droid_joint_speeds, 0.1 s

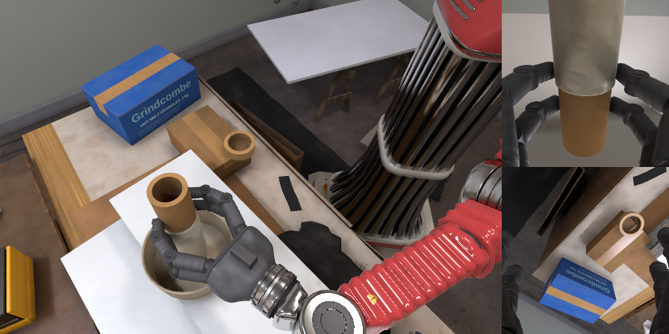R joints 86 5 -70 86 83 -109 -11, 468 54 462, 0 0 -100, 0 100 0, 126, tips 18 -74 147, 18 74 147, -18 74 147, -18 -74 147. L joints 15 42 23 60 -63 66 4, 575 573 362, 87 -50 -3, 50 87 0, 48, tips 18 31 146, 18 -32 146, -18 -30 146, -18 30 146. Torso joints 580. Camera 445 760 761, 9 -58 -81, -99 -14 0

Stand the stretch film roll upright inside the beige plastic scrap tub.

[0.00, 0.00, 0.00, 0.00, 0.00, 0.00, 0.00, 0.00, 0.000, 0.000, 0.000, 0.000, 0.000, 0.000, 0.000, 0.000, 0.000, 0.000, 0.000, 0.000, 0.08, -0.05, -0.04, -0.25, 0.02, 0.07, -0.22, 0.74, 0.000, 0.000, 0.000, 0.000, 0.000, 0.000, 0.000, 0.000, 0.000, 0.000, 0.000, 0.000, 0.000]
